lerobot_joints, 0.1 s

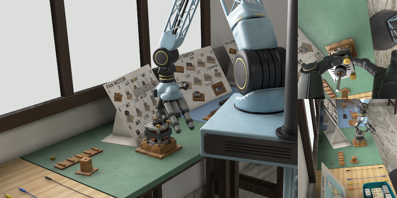R joints 55 36 24 126 -35 25 -146, 487 -289 918, 0 0 -100, -80 60 0, 25, tips 0 -25 158, 30 124 157, 0 23 160, -30 124 158. Torso joints 580. Base. Camera -184 1257 1524, 42 -86 -29, -90 -42 -6
{"j1.pos": 54.6, "j2.pos": 36.4, "j3.pos": 24.0, "j4.pos": 125.6, "j5.pos": -34.8, "j6.pos": 24.6, "j7.pos": -145.6, "grip.pos": 16, "thumb_x.pos": 0.0, "thumb_y.pos": -25.2, "thumb_z.pos": 158.1, "index_x.pos": 30.3, "index_y.pos": 124.4, "index_z.pos": 157.1, "middle_x.pos": 0.0, "middle_y.pos": 22.7, "middle_z.pos": 160.1, "ring_x.pos": -30.3, "ring_y.pos": 124.0, "ring_z.pos": 157.7, "t1.pos": 580.5, "forward.pos": 0.0, "left.pos": 0.0, "turn_left.pos": 0.0}

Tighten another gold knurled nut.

{"j1.pos": 54.3, "j2.pos": 36.3, "j3.pos": 23.6, "j4.pos": 125.6, "j5.pos": -34.3, "j6.pos": 24.5, "j7.pos": -144.5, "grip.pos": 11, "thumb_x.pos": 0.0, "thumb_y.pos": -20.2, "thumb_z.pos": 158.1, "index_x.pos": 30.3, "index_y.pos": 125.1, "index_z.pos": 157.1, "middle_x.pos": 0.0, "middle_y.pos": 17.7, "middle_z.pos": 160.1, "ring_x.pos": -30.3, "ring_y.pos": 125.4, "ring_z.pos": 157.0, "t1.pos": 580.5, "forward.pos": 0.0, "left.pos": 0.0, "turn_left.pos": 0.0}
